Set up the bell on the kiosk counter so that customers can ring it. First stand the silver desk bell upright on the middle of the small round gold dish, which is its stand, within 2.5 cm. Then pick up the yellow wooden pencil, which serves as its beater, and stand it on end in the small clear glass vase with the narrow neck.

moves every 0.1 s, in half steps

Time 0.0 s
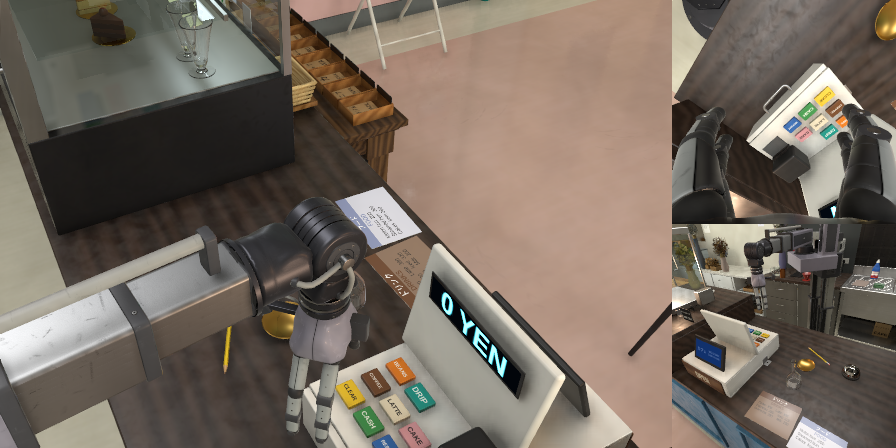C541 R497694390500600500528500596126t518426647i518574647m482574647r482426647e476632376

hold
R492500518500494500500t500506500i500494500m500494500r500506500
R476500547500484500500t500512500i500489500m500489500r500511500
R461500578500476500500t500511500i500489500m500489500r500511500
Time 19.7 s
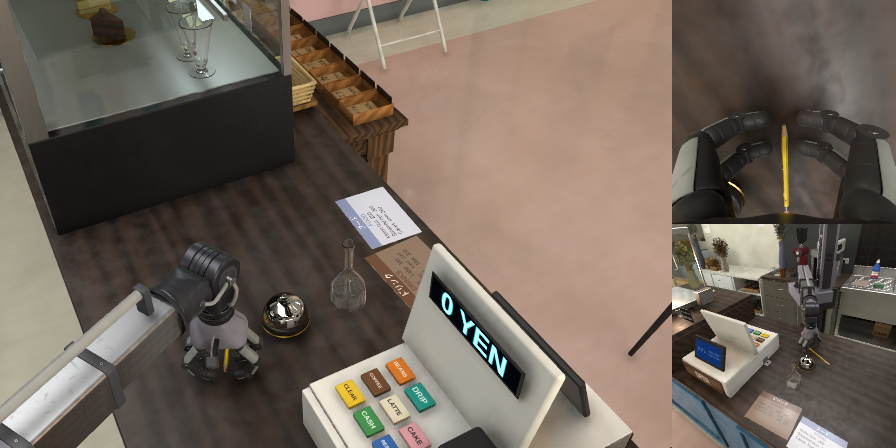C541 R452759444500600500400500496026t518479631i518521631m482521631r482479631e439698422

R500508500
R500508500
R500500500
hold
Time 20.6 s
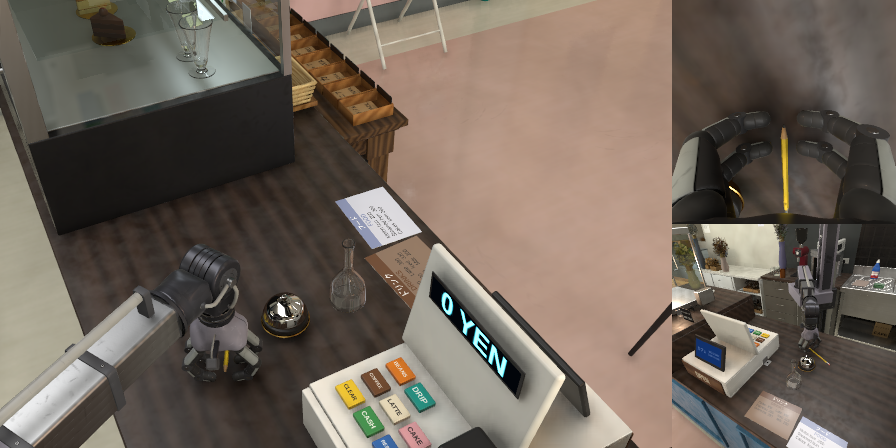C541 R452760444500600500400500496025t518480630i518521630m482520630r482479631e439699422

hold
Rt500504500i500495500m500495500r500505500
Ri500495500m500495500r500505500
Rt500502500i500495500m500495500r500505500
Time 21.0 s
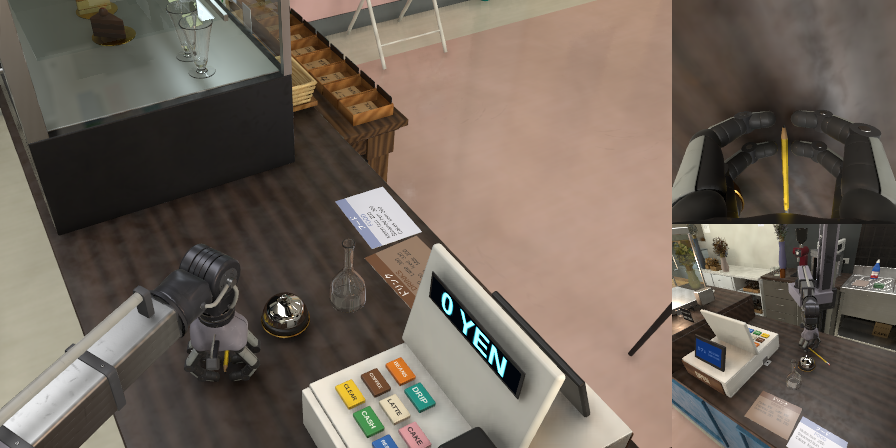C541 R452760444500600500400500496013t518485630i518514630m482514630r482486631e439699422

Rt500503500i500495500m500495500r500505500
Rt500503500i500495500m500495500r500505500
Rt500504500i500495500m500495500r500505500
Rt500504500i500495500m500495500r500505500
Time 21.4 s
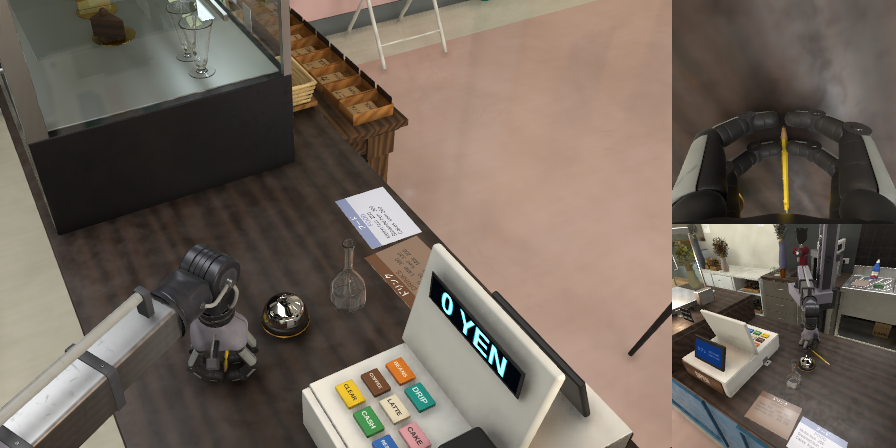C541 R452760444500600500400500496004t518489631i518508630m482509631r482490631e439699422

Rt500504500i500495500m500501500r500499500
Rt500504500m500501500r500499500
Rt500504500
Rt500502500i500499500m500499500r500501500
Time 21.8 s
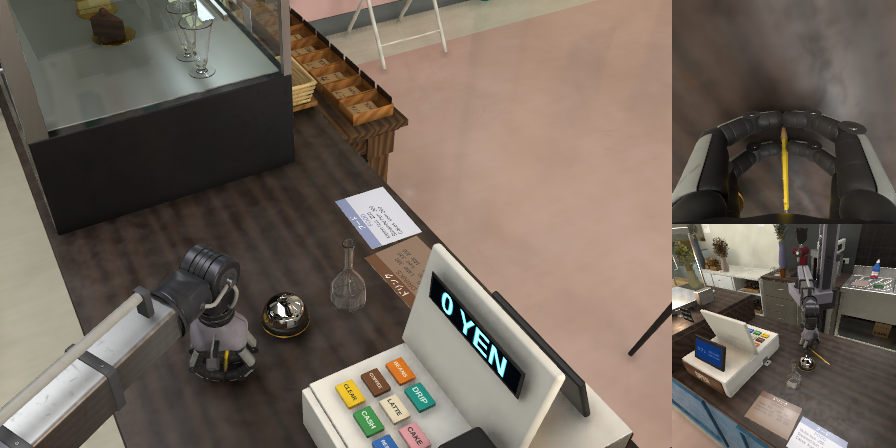C541 R452760444500600501400500496000t518493631i518506631m482510631r482490631e439699422

Rt500503497i500493496m500493496r500507496
Rt500507495i500487492m500487492r500513492
Rt500509493i500485489m500485490r500515490
Rt500507495i500487491m500487492r500513492
Rt500508494m500486491r500514491
Ri500487491m500485491r500515491
R500494500i500486490
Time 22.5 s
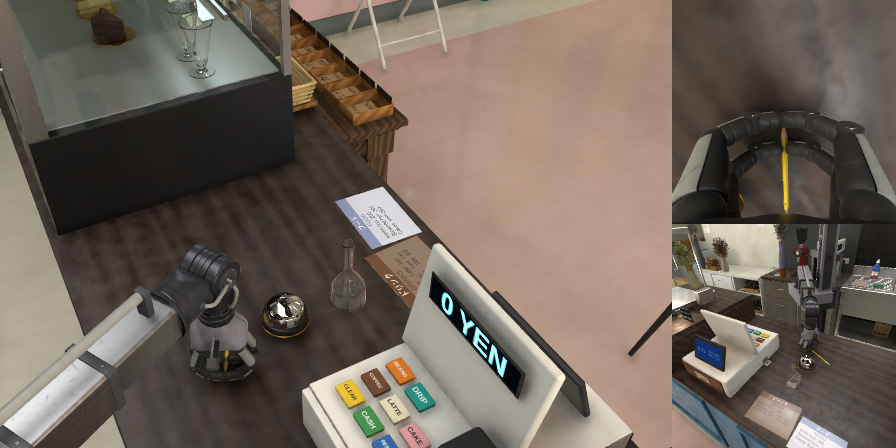C541 R452760444500600500400500496000t518493629i518504629m482509630r482491630e439699422

R500480500e500480500
R500464500m500485490r500515490e500466500
R500450500e500456500
R500442500e500454500
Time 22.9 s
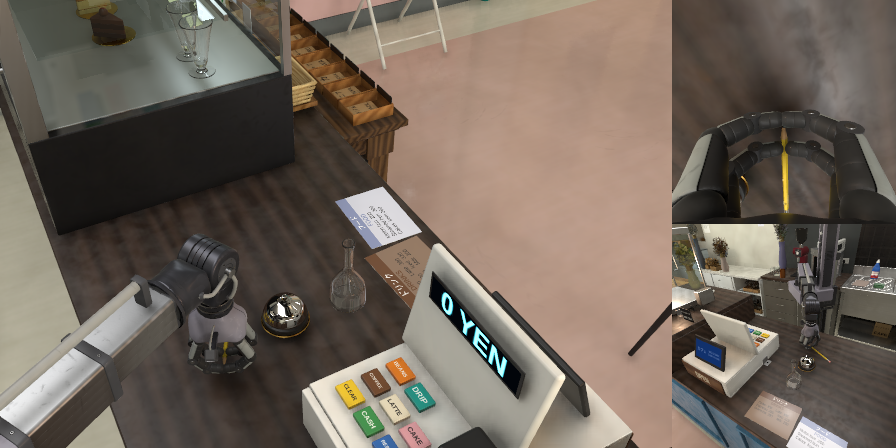C541 R452753444500600500400500496000t518493629i518504629m482509630r482491630e439692422

R500442500e500456500
R500442500e500456500
R500442500e500456500
R500444500e500456500
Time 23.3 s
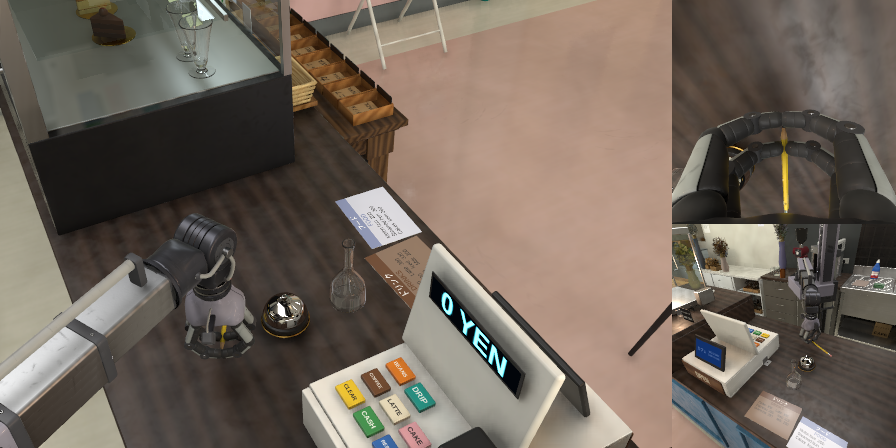C541 R452743444500600500400500496000t518493629i518504629m482509630r482491630e439682422

R500454500e500456500
R500472500e500472500
hold
hold
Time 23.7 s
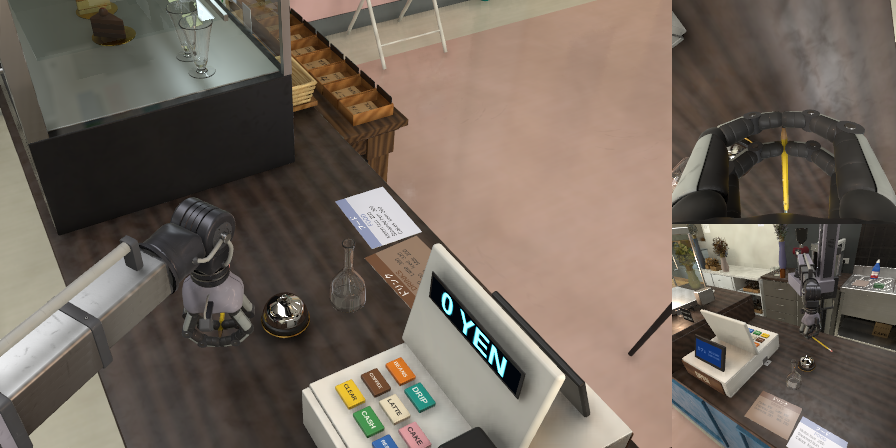C541 R452737444500600500400500496000t518493629i518504629m482509630r482491630e439676422

hold
hold
R505500504506514508500
R512498508513530519500
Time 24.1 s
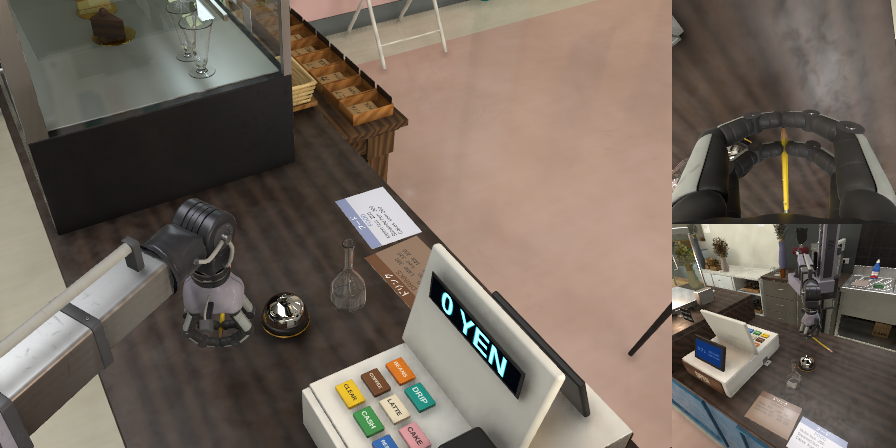C541 R452737444498600502400498500000t518493629i518504629m482509630r482491630e440676422

R518494510516542527500
R519488513520550530500
R519482513520552534500
R521476513520552536500
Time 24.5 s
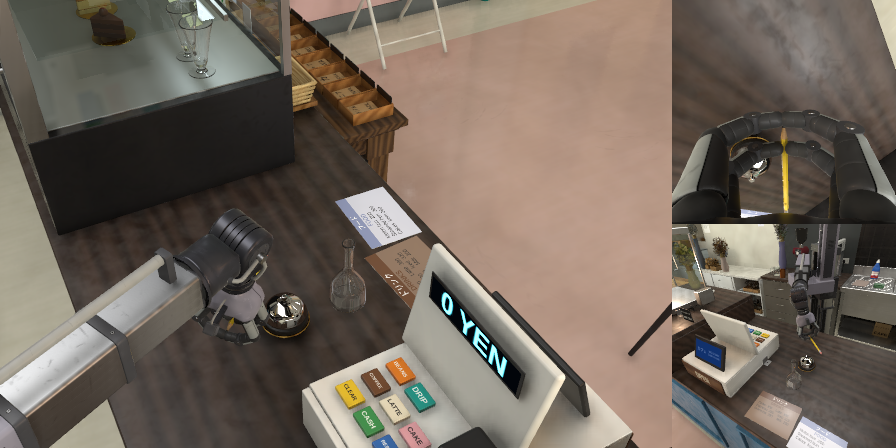C541 R456735447480596519409475532000t518493629i518504629m482508630r482491630e453676415

R523472514518552535500
R521466513517552537500
R520460515519552538500
R522458516519550538500
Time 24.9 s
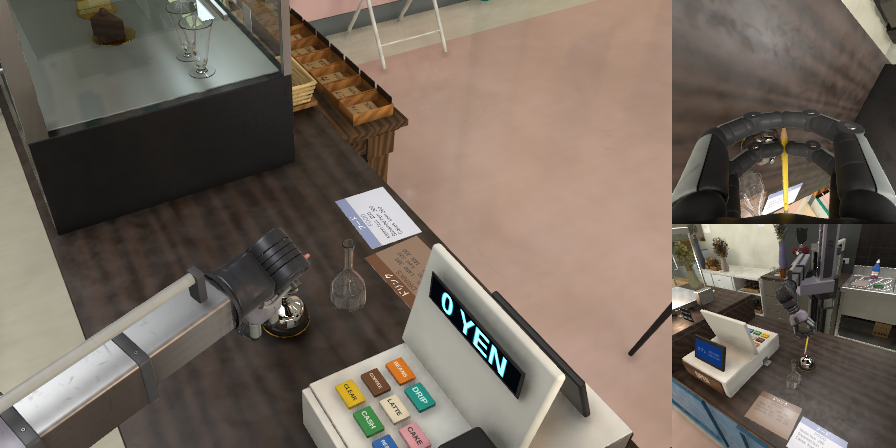C541 R459729450468586539433450555000t518493629i518504629m482508630r482491630e463676407

R524452517518550540500
R524450517518548540500
R526446517518548540500
R528442518519548542500
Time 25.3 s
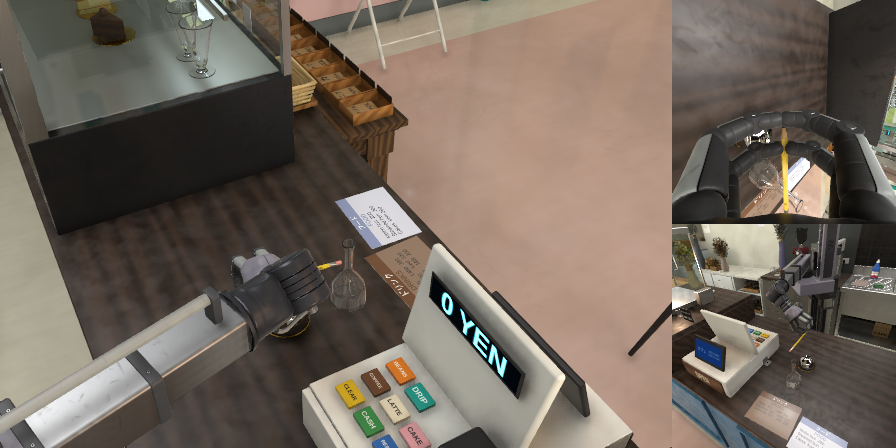C541 R465717455464567565480426564000t518493629i518504629m482509630r482491630e469676398

R527440520519546544500
R527442520519544544500
R529440520519546544500
R528440522519546544500
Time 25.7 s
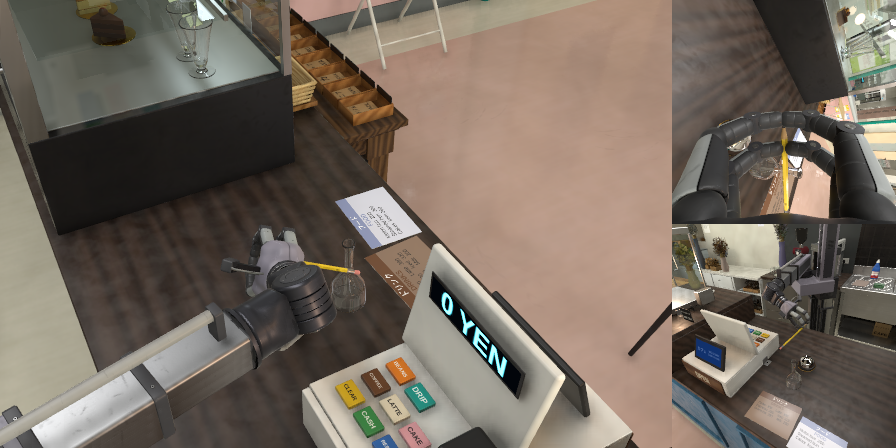C541 R471704460471545584528420553000t518493629i518504629m482509630r482491630e470676392

R528442522519544544500
R530442523520542547500
R533444522520542547500
R532448523522542547500
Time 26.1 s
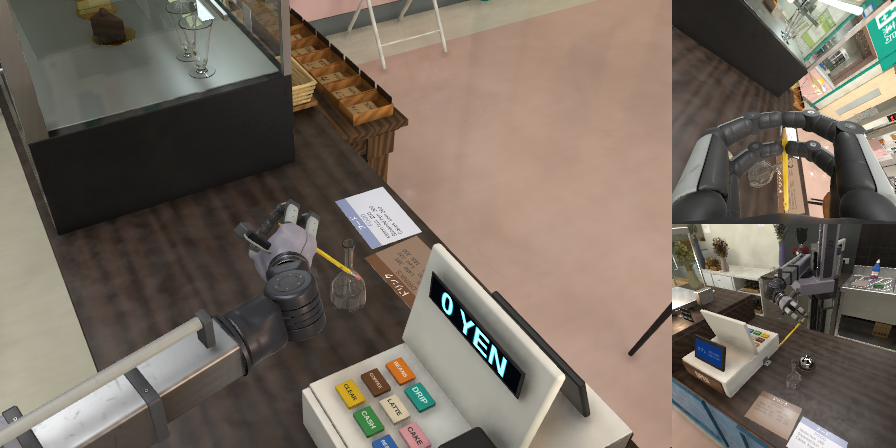C541 R479691465488525596567431526000t518493629i518504629m482509630r482491630e467676390

R532452523522540547500
R533456522522540547500
R535460522522540547500
R533466522524538548500
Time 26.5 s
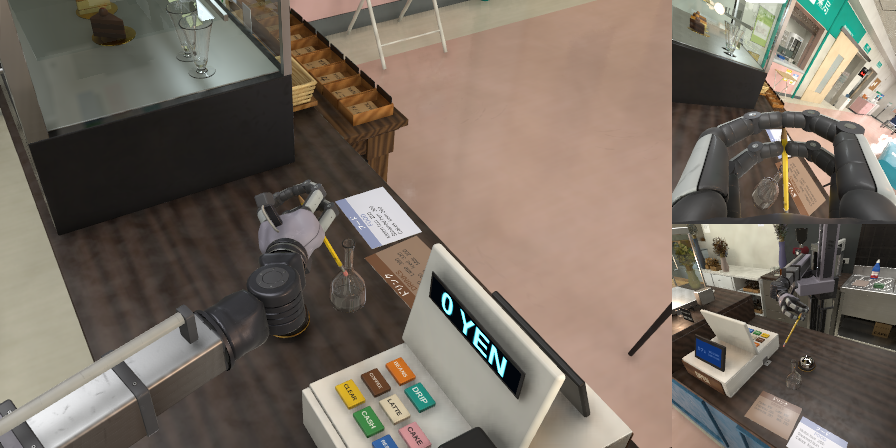C541 R487682470511509599591458494000t518493629i518504629m482509630r482491630e462676392

R532470523524538548500
R533476522525536546500
R526484517519528538500
R520490511514518526500
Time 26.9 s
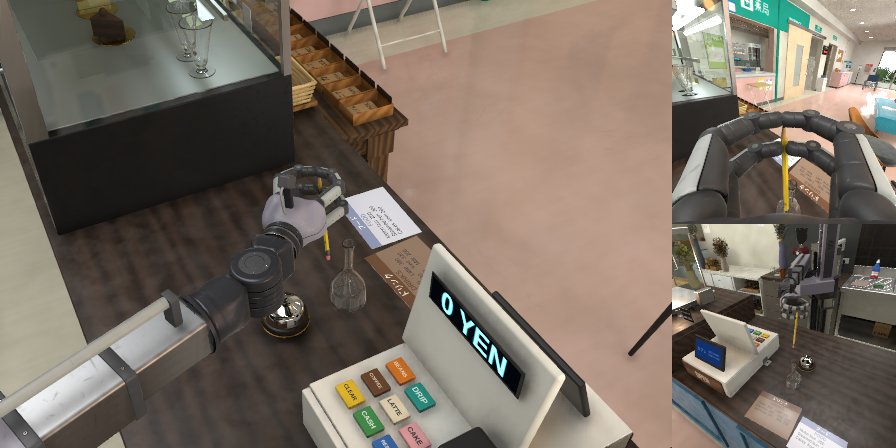C541 R494677475534501594594493466000t518493629i518504629m482509630r482491630e456676399

R508494507508510513500
R503498503
hold
hold
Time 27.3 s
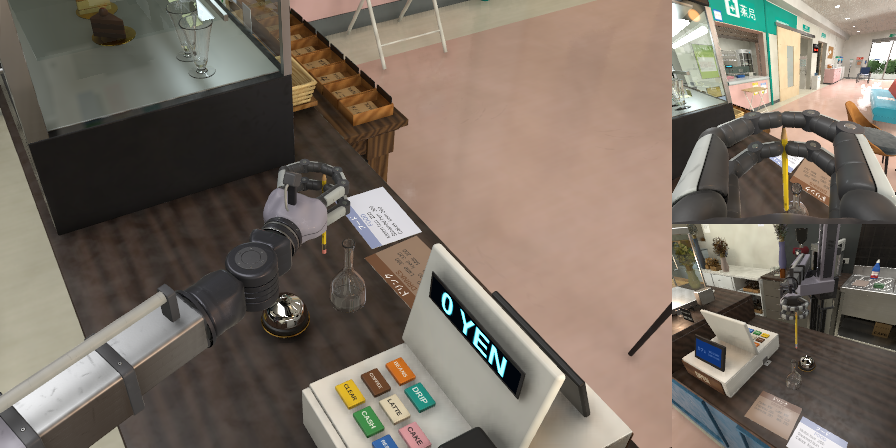C541 R495676476538500593593501462000t518493629i518504629m482509630r482491630e455676400

hold
R513500513
R527500526
R537500540
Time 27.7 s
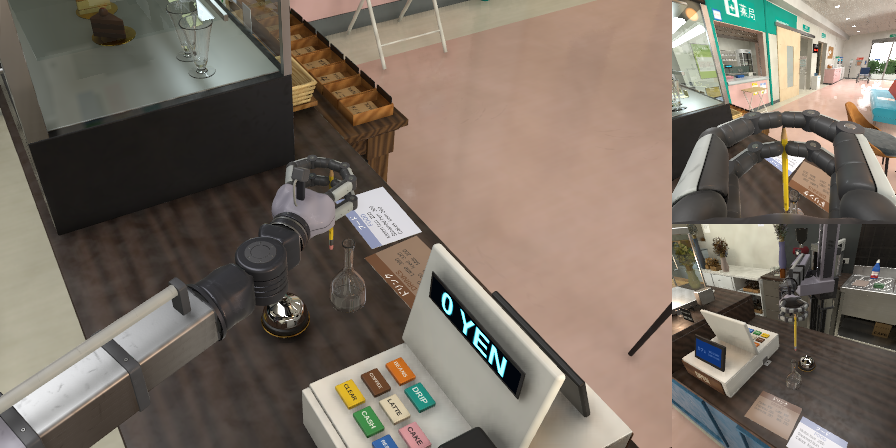C541 R499676479538500593593500462000t518493629i518504629m482509630r482491630e458676403

R540500543
R536500537
R524500523
R511500510
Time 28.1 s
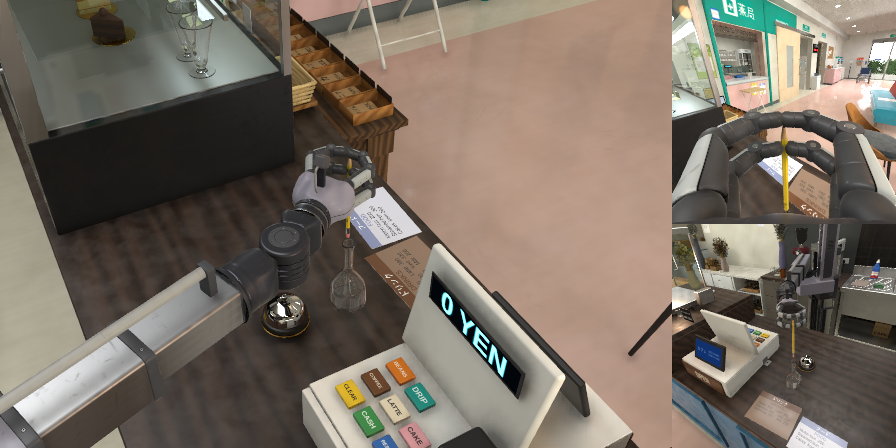C541 R506676486538500593593500462000t518493629i518504629m482509630r482491630e465676411

R503500503
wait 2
R500502500
R500512500e497512501
R500526500e498526499
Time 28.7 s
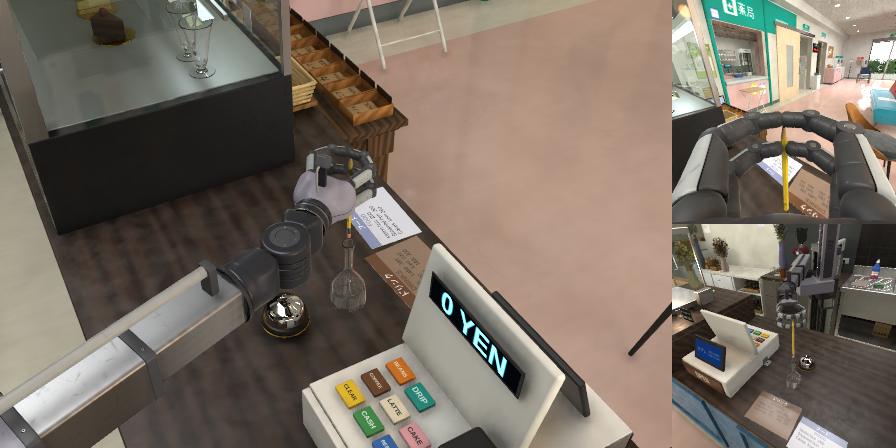C541 R506677486538500593593500462000t518493629i518504629m482509630r482491630e466677411

R500540500e500538500
R500548500e500542500
R500556500e500544500
R500556500e499544502
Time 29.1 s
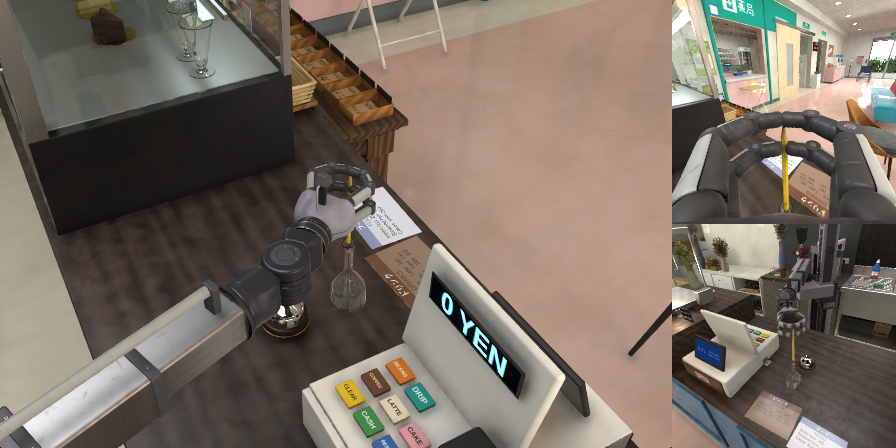C541 R506687486538501593593500462000t518493629i518504629m482509630r482491630e466686411

R500554500e499544502
R502554501e500546500
R502500501500500500500
hold
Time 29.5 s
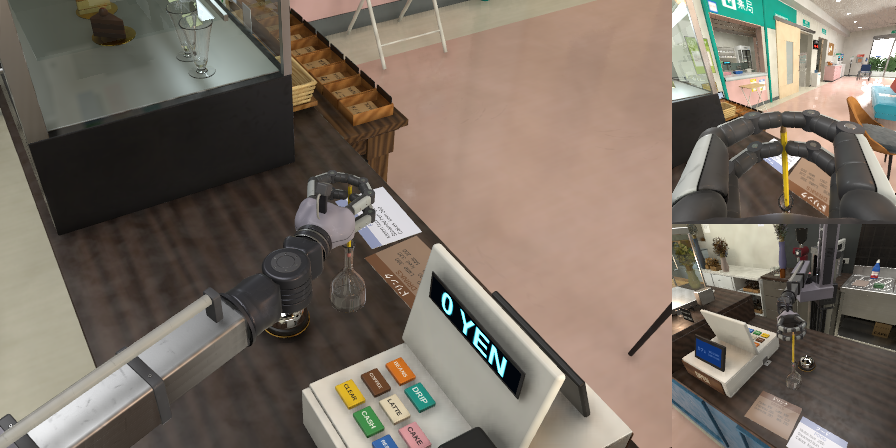C541 R506689486538502593593500462000t518493629i518504629m482509630r482491630e466689411

hold
hold
hold
R499502502
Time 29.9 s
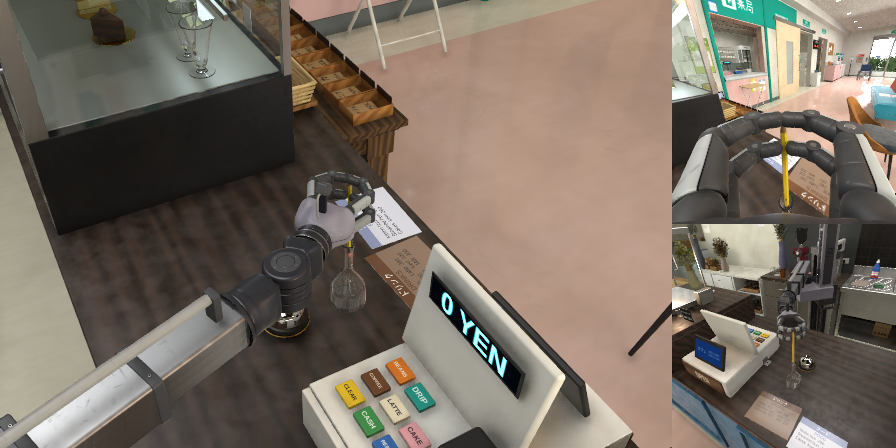C541 R506690486538502593593500462000t518493629i518504629m482509630r482491630e466689411

R499502504t500505496i500490494m500489493r500511493
R499500504
R499500502502500501500
hold
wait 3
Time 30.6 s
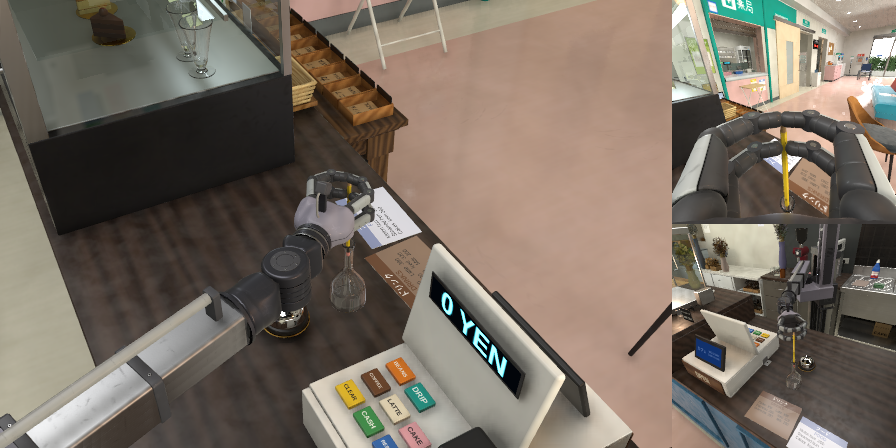C541 R506690487538502593593501462000t518493629i518504629m482509630r482491630e465689412

R500502500
hold
R500504500
hold
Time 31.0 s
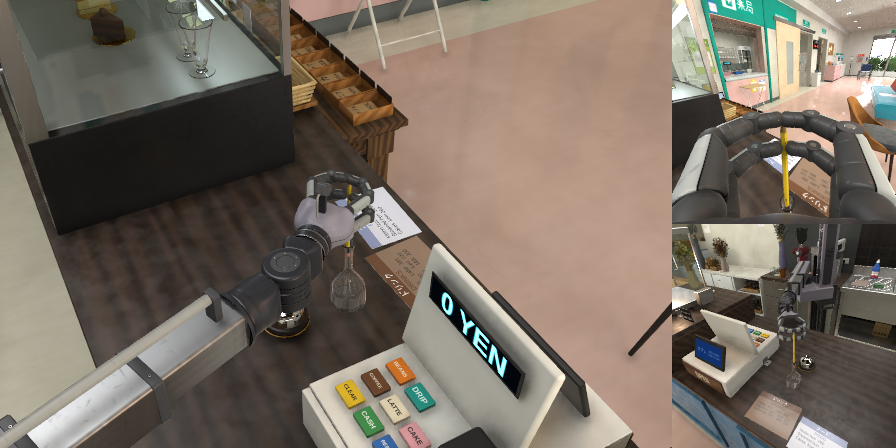C541 R506690487538502593593501462000t518493629i518504629m482509630r482491630e465689412

R500504500
hold
R500504500
R500504500
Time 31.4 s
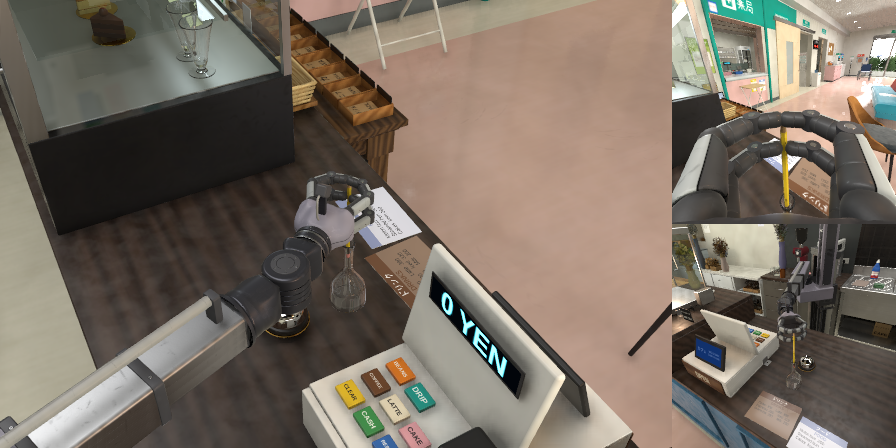C541 R506691487538501593593501462000t518493629i518504629m482509630r482491630e465690412

R500506500
R500506500
R500506500
R500508500
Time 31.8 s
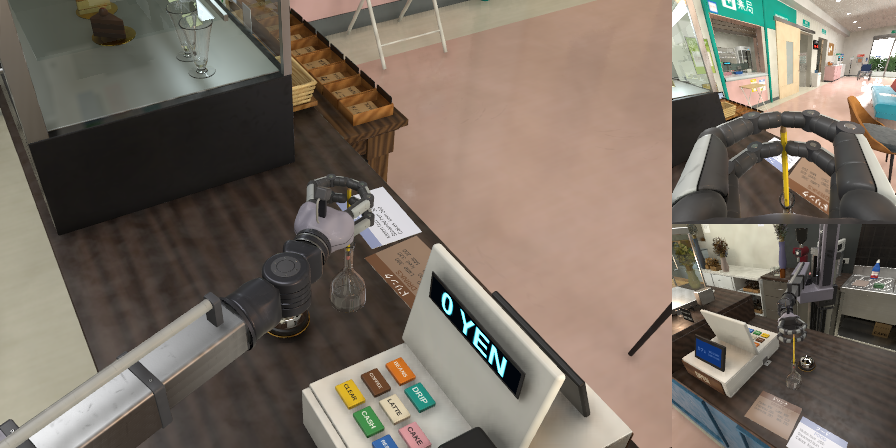C541 R506692487538501593593501462000t518493629i518504629m482509630r482491630e465691412

R500506500
R500506500
R500508500
R500508500e500508500
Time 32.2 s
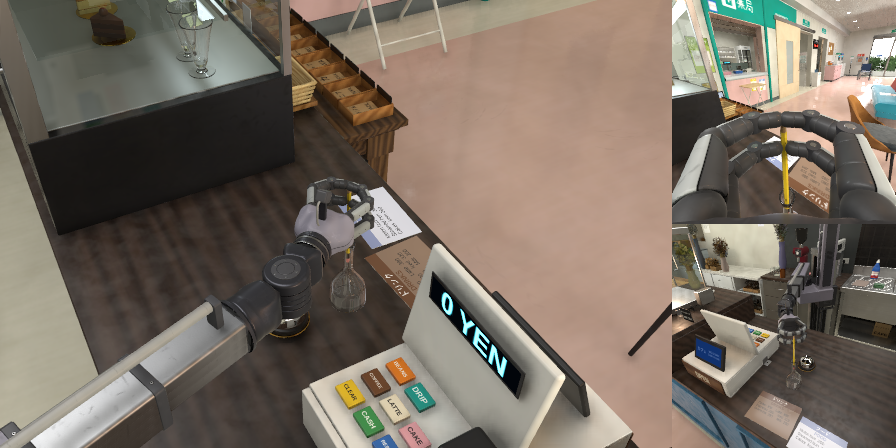C541 R506694487538502593593501462000t518493629i518504629m482509630r482491630e465693412

R500508500e500510500
R500510500e500510500
R500510500e500508500
R500510500e500508500
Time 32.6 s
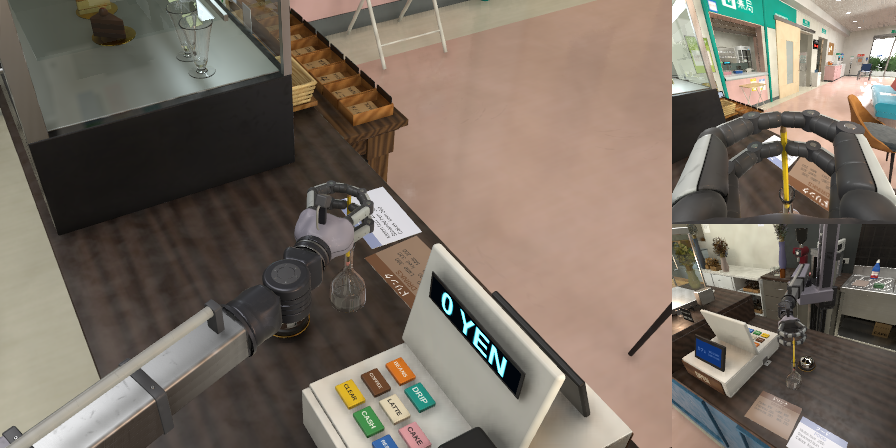C541 R506696487538501593593501462000t518493629i518504629m482509630r482491630e465695412

R500510500e500508500
R500510500e500508500
R500510500e500510500
R500510500e500510500
